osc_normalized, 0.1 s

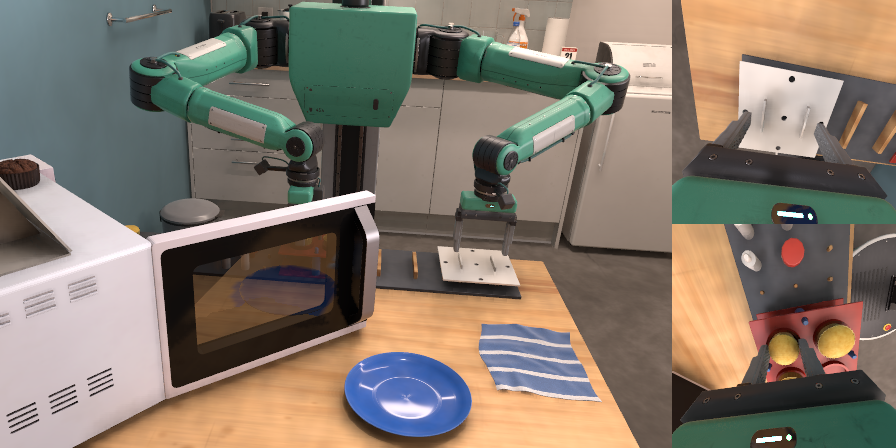R 550 -61 88, 0 0 -100, -100 -1 0, 43. L 520 327 76, 1 -1 -100, 1 -100 1, 94. Base. Camera 1708 94 634, -91 -7 -41, -9 100 4

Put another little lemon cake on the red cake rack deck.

[-0.003, 0.005, 0.000, 0.000, 0.000, 0.000, 0.03, 0.000, 0.000, 0.000, 0.000, 0.000, 0.000, -0.70, 0.000, 0.000, 0.000]
